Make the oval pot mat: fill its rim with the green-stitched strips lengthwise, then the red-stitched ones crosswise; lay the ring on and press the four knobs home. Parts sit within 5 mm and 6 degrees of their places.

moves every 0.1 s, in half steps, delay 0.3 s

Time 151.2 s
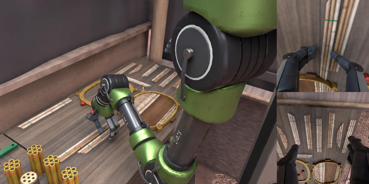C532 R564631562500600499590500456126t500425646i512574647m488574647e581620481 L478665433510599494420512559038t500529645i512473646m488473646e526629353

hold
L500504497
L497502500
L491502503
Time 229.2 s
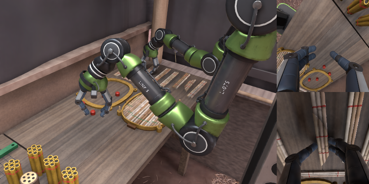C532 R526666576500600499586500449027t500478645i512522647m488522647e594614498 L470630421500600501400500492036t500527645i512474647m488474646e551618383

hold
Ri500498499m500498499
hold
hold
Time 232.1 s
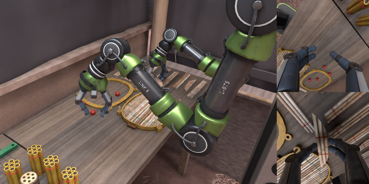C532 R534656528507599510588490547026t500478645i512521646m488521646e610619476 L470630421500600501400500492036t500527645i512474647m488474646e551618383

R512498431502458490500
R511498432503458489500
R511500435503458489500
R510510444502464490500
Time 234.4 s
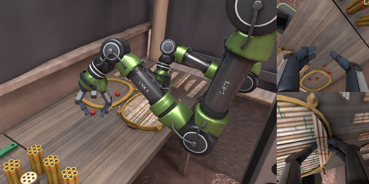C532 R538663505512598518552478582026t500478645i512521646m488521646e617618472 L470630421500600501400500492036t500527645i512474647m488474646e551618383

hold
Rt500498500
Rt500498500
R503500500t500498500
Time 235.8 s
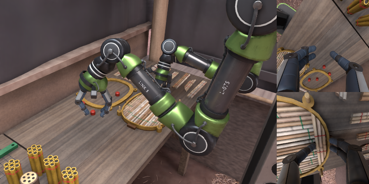C532 R539663507512598518553479582035t500473645i512525646m488525646e618618472 L470630420500600501400500492036t500527645i512474647m488474646e551618383

hold
hold
hold
hold
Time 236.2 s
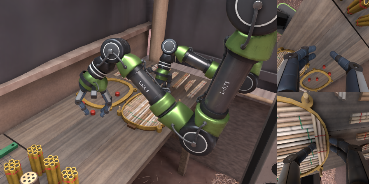C532 R539663507512598518552479582034t500474645i512525646m488525646e618618471 L470630420500600501400500492036t500527645i512474647m488474646e551618383

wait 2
R499492496
R497484494
R496480504499504501500t500500499
R496482520500512503500
R496482542500524506500t500499500i500501500m500501500
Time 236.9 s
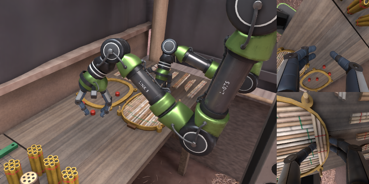C532 R539663507512598518552478582034t500474646i512525646m488525646e617618472 L470630421500600501400500492036t500527645i512474647m488474646e551618383

R495482559500536508500
R495480573500542511500
R494482579500546511500
R494486582500546511500
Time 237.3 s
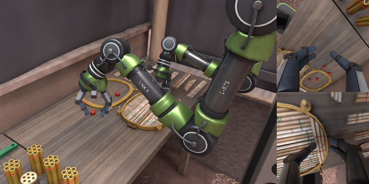C532 R539660511512598517559480578034t500474645i512525646m488525646e615618472 L470630420500600501400500492036t500527645i512474647m488474646e551618383

R494492582498546510500
R494498582497546511500
R493500580497546511500
R493500580495546510500
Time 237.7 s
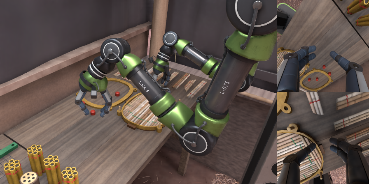C532 R537657523509599513577484562036t500473645i512526646m488526646e612619474 L470630421500600501400500492036t500527645i512474647m488474646e551618383

R493500580495546510500
R494500582495546510500
R494500582495546510500
R494498579494546508500
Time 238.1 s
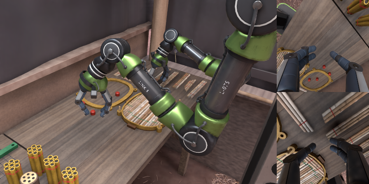C532 R536657535507599508590490541036t500473645i512526646m488526646e607618479 L470630421500600501400500492036t500527645i512474647m488474646e551618383

R494498579494546508500
R493498578494546505500
R493498580494546505500
R493500580496546504500
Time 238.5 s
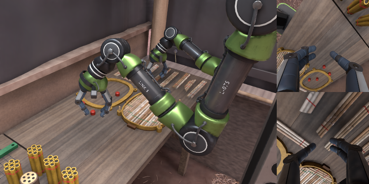C532 R535658548504600503598496518036t500473645i512526646m488526646e604618484 L470630421500600501400500492036t500527645i512474647m488474646e551618383

R493502580498546504500
R493506580500548503500
R492508579501548501500
R490510580501548501500
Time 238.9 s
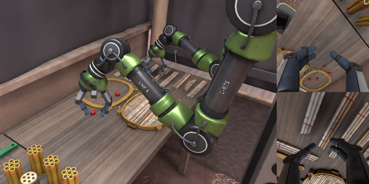C532 R533658560501600499600499493036t500473645i512526646m488526646e599617491 L470630421500600501400500492036t500527645i512474647m488474646e551618383

R490512580503546500500
R490516575503544500500
R494520563503538500500
R496526542501526501500
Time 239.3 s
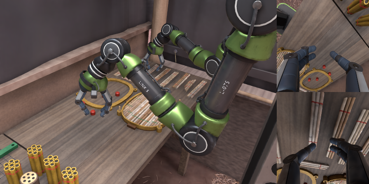C532 R532659573500600498595499468036t500473645i512526646m488526646e596615498 L470630421500600501400500492036t500527645i512474647m488474646e551618383

R499528523
R500522508500506500500
hold
hold
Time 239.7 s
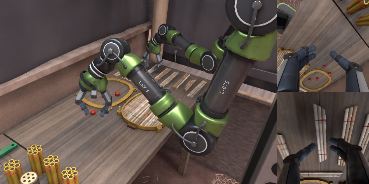C532 R530663583500600499587499450036t500473645i512526646m488526646e593613502 L470630421500600501400500492036t500527645i512474647m488474646e551618383

hold
hold
hold
hold
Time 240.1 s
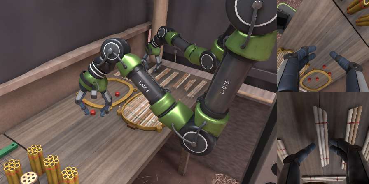C532 R530665583500600499586499449036t500473645i512526646m488526646e593613502 L470630421500600501400500492036t500527645i512474647m488474646e551618383

R502504496
R502510493501500501500
R502514493
R502514496
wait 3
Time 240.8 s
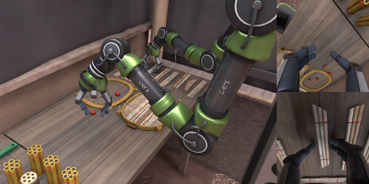C532 R530667583500600499586500449036t500473645i512526646m488526646e593613502 L470630421500600501400500492036t500527645i512474647m488474646e551618383

Rt500505500i500496500m500496500
hold
Ri500496500m500496500
Rt500501500i500501500m500501500
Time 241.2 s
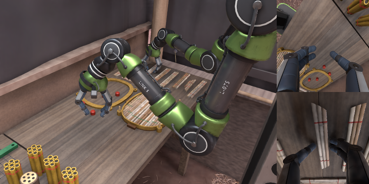C532 R530668583499600499586500449035t500474645i512525646m488525646e593613502 L470630421500600501400500492036t500527645i512474647m488474646e551618383

Rt500503499i500499500m500499500
hold
Ri500498500m500498500
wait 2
R501500499
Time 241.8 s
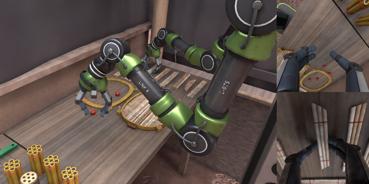C532 R530668583500600499586500449027t500478645i512522646m488522646e593613502 L470630421500600501400500492036t500527645i512474647m488474646e551618383

R503498497
R506494495
R510488490
R518482484
R523480475500502500500
R532484467
R538490462500504500500
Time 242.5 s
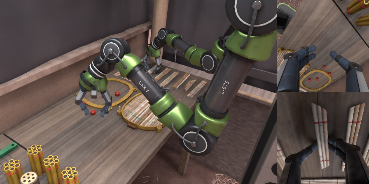C532 R531667582500600499586500449027t500478645i512522646m488522646e594614500 L470630421500600501400500492036t500527645i512474647m488474646e551618383

R544496459
R545498458500504500500
R542500460
R538498465500504500500
